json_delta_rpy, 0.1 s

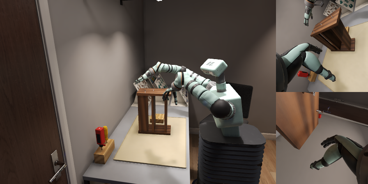R 687 -91 411, 81 -22 -54, 28 96 2, 68, tips 13 -1 105, 18 80 106, 4 80 105. L 417 214 363, 4 -3 -100, -76 64 -5, 81, tips 12 11 103, 18 -88 105, 4 -90 106. Base. Camera 362 1436 821, 20 -93 -31, -98 -20 -4

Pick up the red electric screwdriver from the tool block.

{"right": {"position": {"x": 0.0, "y": 0.4, "z": 0.1}}, "left": {"position": {"x": 0.0, "y": 0.4, "z": -0.1}}, "base": {"forward": 0.0, "left": 12.0, "turn_left": 0.0}}
